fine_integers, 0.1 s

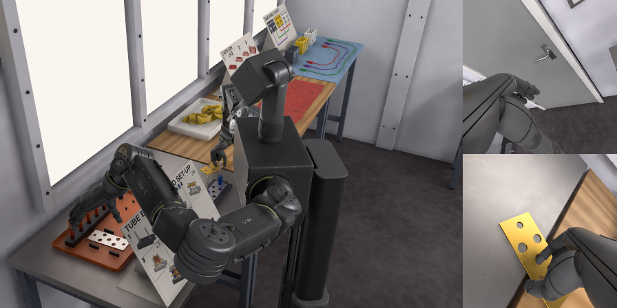R 93 -706 866, -25 17 -95, 79 -53 -30, 14, tips 13 21 104, 13 60 106, 6 36 62, -9 34 56, -18 33 50. L 493 164 1297, 0 0 -100, -100 0 0, 81, tips 13 10 103, 18 -89 104, 3 -90 105, -11 -90 102, -24 -88 86. Base. Camera 319 1102 2071, -13 -84 -53, -99 12 4
9288,-70646,86610,-25294,-13436,2055,1437,1268,2129,10435,1316,6023,10563,561,3630,6216,-860,3357,5587,-1794,3272,5047,49320,16423,129745,22210,-22210,-43,8060,1268,1036,10330,1772,-8906,10424,335,-8956,10524,-1053,-9009,10211,-2366,-8789,8573,0,0,0

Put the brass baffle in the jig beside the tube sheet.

7432,-69515,86610,-25270,-13431,2070,1392,1283,2127,10435,1208,5862,10556,552,3715,6239,-861,3360,5615,-1781,3278,5003,49316,16451,129749,22205,-22205,-38,8060,1268,1036,10330,1772,-8906,10424,335,-8956,10524,-1053,-9009,10211,-2366,-8789,8573,-1,11,2
